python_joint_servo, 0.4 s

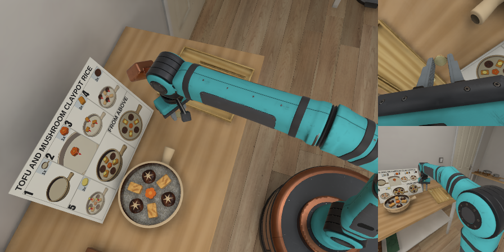R joints 13 8 89 0 83 23, 718 -159 118, 0 -1 -100, 59 81 -1, 26. Camera 528 192 898, 17 -37 -91, -97 -25 -8
arm.servo_j([0.235, 0.131, 1.556, -0.006, 1.450, 0.400])
arm.gripper.move(0.026)

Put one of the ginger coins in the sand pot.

arm.servo_j([0.065, 0.096, 1.582, 0.000, 1.463, 0.629])
arm.gripper.move(0.023)
